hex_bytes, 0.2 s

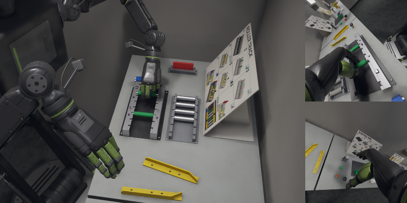R -119 618 460, 0 100 0, 89 0 -47, 96, tips 15 -12 123, 21 106 124, 4 106 125, -13 107 122, -28 104 102. L -14 931 1013, 0 100 0, 14 0 99, 13, tips 15 -33 124, 23 -61 125, 6 -61 126, -10 -42 56, -22 -42 51. Base. Camera 991, 1 70 72, 100 -1 0

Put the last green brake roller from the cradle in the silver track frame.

800800800800800800000800800800800800800800800800800800800800800800800800800800800800FFF800800800800800800800800800800800800800800800800800800
